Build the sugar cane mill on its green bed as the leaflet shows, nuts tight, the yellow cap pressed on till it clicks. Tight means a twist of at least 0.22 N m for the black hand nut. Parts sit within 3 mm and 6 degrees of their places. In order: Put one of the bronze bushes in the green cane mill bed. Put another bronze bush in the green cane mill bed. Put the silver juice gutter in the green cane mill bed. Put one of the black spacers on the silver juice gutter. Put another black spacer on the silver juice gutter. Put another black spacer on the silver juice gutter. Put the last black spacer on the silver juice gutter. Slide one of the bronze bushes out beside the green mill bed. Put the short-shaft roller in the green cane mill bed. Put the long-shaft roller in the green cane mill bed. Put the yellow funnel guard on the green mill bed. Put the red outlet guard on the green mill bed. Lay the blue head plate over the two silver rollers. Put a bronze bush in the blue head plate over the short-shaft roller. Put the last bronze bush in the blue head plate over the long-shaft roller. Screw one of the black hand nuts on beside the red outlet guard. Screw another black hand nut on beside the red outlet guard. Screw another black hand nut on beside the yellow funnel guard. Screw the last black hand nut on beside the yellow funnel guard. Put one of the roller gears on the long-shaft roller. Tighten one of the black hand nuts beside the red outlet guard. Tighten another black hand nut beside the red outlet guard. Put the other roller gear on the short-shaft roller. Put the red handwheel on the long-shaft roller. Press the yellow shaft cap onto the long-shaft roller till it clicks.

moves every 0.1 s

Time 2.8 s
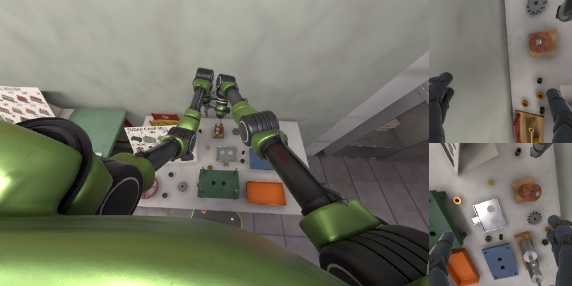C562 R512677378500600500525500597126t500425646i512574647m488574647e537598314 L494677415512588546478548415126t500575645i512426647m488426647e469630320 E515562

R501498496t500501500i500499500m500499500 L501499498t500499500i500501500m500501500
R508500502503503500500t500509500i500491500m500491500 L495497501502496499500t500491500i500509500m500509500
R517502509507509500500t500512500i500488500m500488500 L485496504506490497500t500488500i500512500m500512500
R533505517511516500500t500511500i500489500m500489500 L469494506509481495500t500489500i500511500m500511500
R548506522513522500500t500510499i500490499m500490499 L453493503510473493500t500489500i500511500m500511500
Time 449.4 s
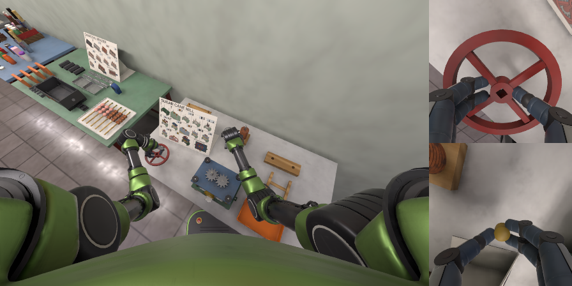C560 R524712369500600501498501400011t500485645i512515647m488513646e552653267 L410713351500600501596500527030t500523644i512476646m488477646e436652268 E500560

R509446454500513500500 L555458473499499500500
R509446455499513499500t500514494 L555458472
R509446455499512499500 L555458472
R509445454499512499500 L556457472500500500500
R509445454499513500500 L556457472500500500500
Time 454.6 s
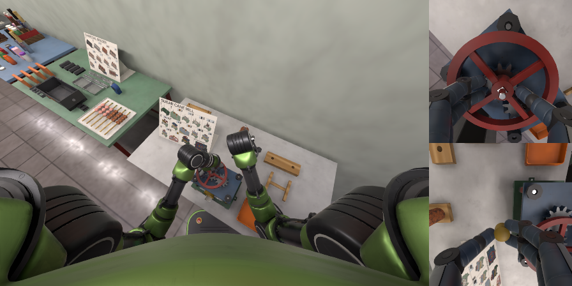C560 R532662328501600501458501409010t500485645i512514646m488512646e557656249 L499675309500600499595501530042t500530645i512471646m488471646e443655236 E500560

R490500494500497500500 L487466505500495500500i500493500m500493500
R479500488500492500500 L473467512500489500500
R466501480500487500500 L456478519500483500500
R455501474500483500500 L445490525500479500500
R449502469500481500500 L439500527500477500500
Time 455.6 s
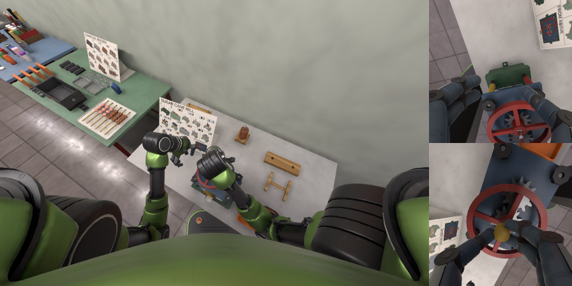C560 R502664311502600502497502400010t500485645i512514646m488512646e557656247 L467666324501600498574500567055t500537645i512465646m488464646e448656240 E500560

R487511491
hold
R498502498500499501500
hold
R500500499
hold
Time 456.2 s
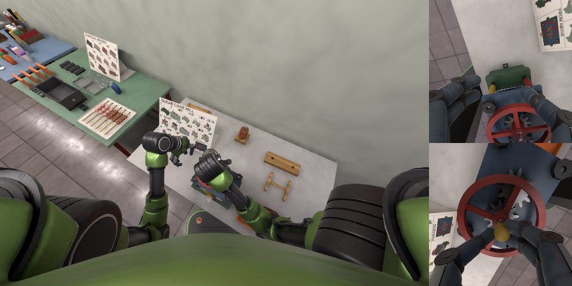C560 R499667309501600501501501400010t500485645i512514646m488512646e557656246 L466666324500600499574501567055t500537645i512465646m488464646e448656240 E500560

R501502499
R501505500
R500508500
R500508500500500499500
R500507499
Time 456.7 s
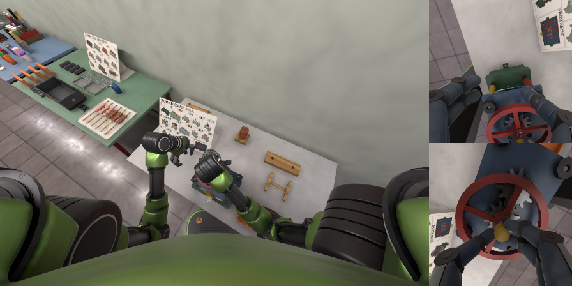C560 R499669310501600501500501400010t500485645i512514646m488512646e558656246 L466666324500600499574501567055t500537645i512465646m488464646e448656240 E500560

R500507499
R501506499
R501504499
hold
hold
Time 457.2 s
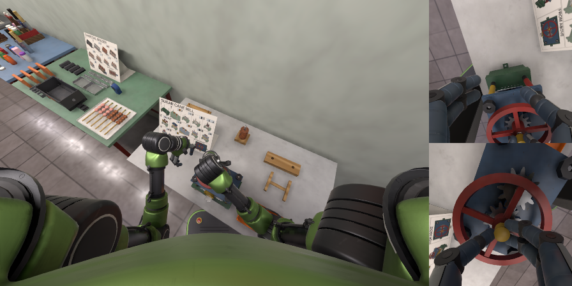C560 R499671310502600501501501400010t500485645i512514646m488512646e559656245 L466666324500600499574501567055t500537645i512465646m488464646e448656240 E500560

R500500499
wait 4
R500501499
R500503499
R500505499
R500506499
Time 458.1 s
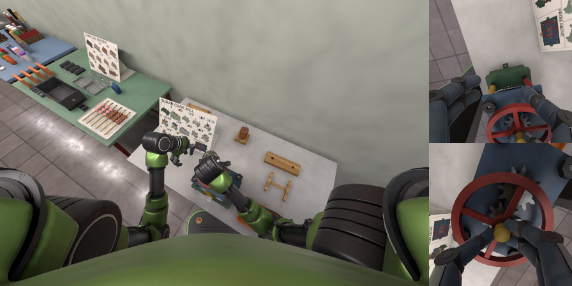C560 R499672310502600501501501400010t500485645i512514646m488512646e559656245 L466666324500600499574501567055t500537645i512465646m488464646e448656241 E500560

R500507499
R501508499 L500500499
R501508499
R501507499500500500500
hold
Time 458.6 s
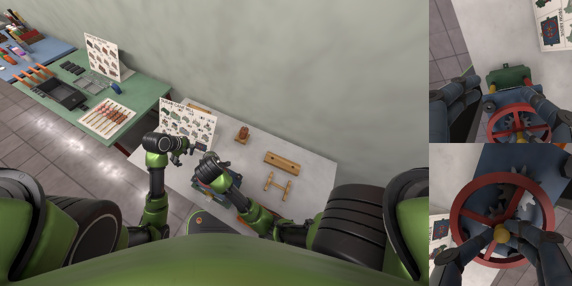C560 R499673310501600501500501400009t500485645i512513645m488511645e560656245 L466666325500600499574501567055t500537645i512465646m488464646e448656241 E500560

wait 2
R500504499
R500502499
R500500499
R500498500
hold
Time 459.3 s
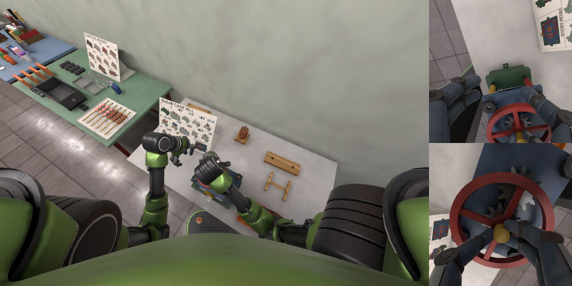C560 R499673310501600501500501400010t500485645i512513646m488511646e560656245 L466666324500600499574501567055t500537645i512465646m488464646e448656240 E500560

hold
R500499499
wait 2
R500498499t500507498i500493498m500495499 L489499500501499500500
Rt500501500i500499500m500499500 L477499501501498500500
R500497499t500499500i500501500m500501500 L462498502501497500500
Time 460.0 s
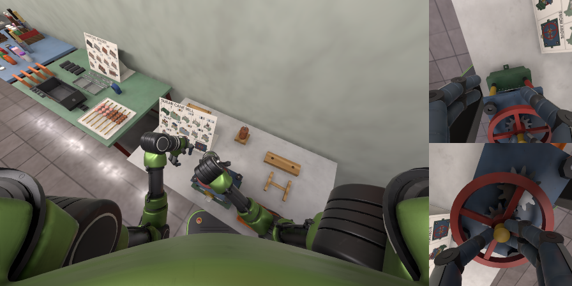C560 R499672310501600501501501400011t500484646i512514646m488512646e559656245 L464666325500600499573500568055t500537645i512465646m488464646e448656240 E500560

Rt500497500i500503500m500503500 L455498503501496500500
Rt500496499i500503499m500504499 L457498503501496501500
R500496499t500492500i500508500m500510500 L465498502
R501485499t500492500i500510500m500512500 L479499501500498501500
R504473500500501500500i500509500m500509500 L490499500
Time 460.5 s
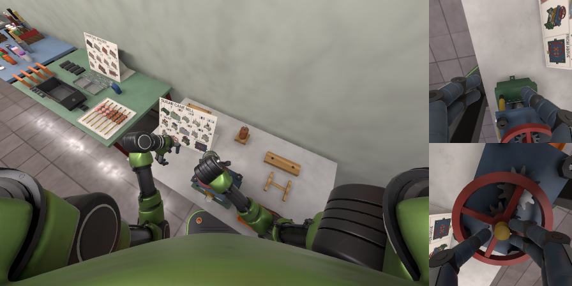C560 R499672310501600501501501400024t500478645i512520646m488519646e559656245 L449665326500600500570500571055t500537645i512465646m488464646e449656242 E500560

R519469504500507500500i500504500m500504500
R537474510500513500500i500500501
R554484515500519500500i500499500
R565493518500522500500i500499500
R569498519500524499500
